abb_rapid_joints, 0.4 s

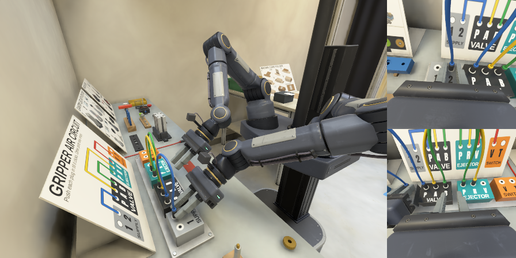R joints -17 54 13 100 59 -46 119, 609 -1 106, 80 0 -60, 1 -100 2, 26. L joints 27 65 44 99 29 -50 104, 670 149 68, 86 0 -51, 0 -100 0, 21. Torso joints 495. Base. Camera 772 477 468, -40 -81 -42, -89 45 -4
T_ROB_R: MoveAbsJ [-16.9,54.0,13.5,100.0,59.1,-46.5,119.4], vmax, fine, tool0;
T_ROB_R: g_MoveTo 26.5;
T_ROB_L: MoveAbsJ [27.1,64.8,44.0,98.8,29.5,-50.4,104.1], vmax, fine, tool0;
T_ROB_L: g_MoveTo 20.8;
Set_torso [494.8];
Set_base [0.0,0.0,0.0];

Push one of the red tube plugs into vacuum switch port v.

T_ROB_R: MoveAbsJ [-15.8,51.3,13.6,101.6,62.5,-44.3,116.4], vmax, fine, tool0;
T_ROB_L: MoveAbsJ [27.5,64.1,44.3,100.5,29.4,-51.3,104.6], vmax, fine, tool0;
T_ROB_L: g_MoveTo 27.5;
